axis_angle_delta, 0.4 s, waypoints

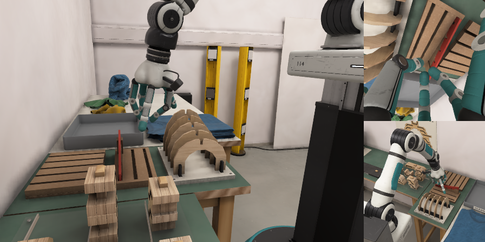R 639 -99 160, 15 -16 -98, 78 -59 21, 14, tips 0 -15 146, 113 -37 129, 9 12 147, -8 12 147, -112 -36 129. Base. Camera 781 525 320, -35 -90 -26, -93 36 2

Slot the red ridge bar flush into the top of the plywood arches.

position: 6.4 -3.9 -3.3; rotation: -0.25 0.08 0.96 28.3; gripper: 1.4; index: 0.0 0.0 0.0; middle: 0.0 0.0 0.1; ring: 0.0 0.0 0.0; little: 0.0 0.0 0.0
base: 0.0 0.0 0.0
